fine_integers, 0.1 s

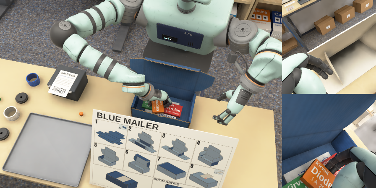R 406 2 817, -4 -1 -100, -37 93 0, 43, tips 12 10 105, 17 65 105, 3 65 105. L 487 201 1034, -18 -39 -90, -97 -8 23, 47, tips 13 -9 104, 17 -69 106, 3 -69 105. Base. Camera 938 103 1717, -52 -17 -84, -33 94 2
40634,165,81685,5839,-30476,111,4253,1188,997,10451,1743,6496,10521,302,6525,10541,48670,20079,103420,20354,-17892,1726,4686,1272,-941,10434,1746,-6859,10570,299,-6915,10520,0,0,0

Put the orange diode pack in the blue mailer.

40655,231,83040,5837,-30475,111,4604,1188,797,10451,1743,6696,10521,302,6825,10541,48676,20090,103415,20353,-17893,1724,4715,1242,-943,10402,1743,-6879,10570,301,-6935,10524,8,-4,0
